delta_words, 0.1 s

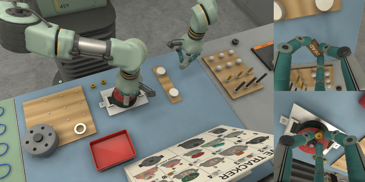R 19 648 360, 0 100 0, -92 0 -40, 23, tips 0 -20 147, 17 10 147, -17 10 147. L 255 640 538, 0 100 0, -70 1 72, 27, tips 0 7 146, 27 -12 148, -26 -11 148. Base. Camera 721, 7 86 51, 100 -8 0

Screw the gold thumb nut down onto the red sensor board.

R down 1 ccw 34 close 1t500500499i500500500m500500500 L right 0 close 15t500498499i479505493m522503492 B500500500
